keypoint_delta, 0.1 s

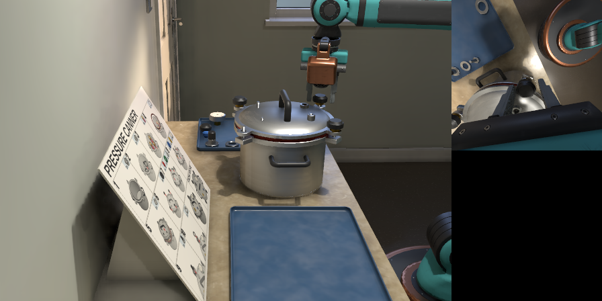R 245 390 1230, 0 100 0, 97 0 -23, 47. Camera 1439, 0 40 92, 100 0 0

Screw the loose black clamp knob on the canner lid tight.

R500500500504500456495500543
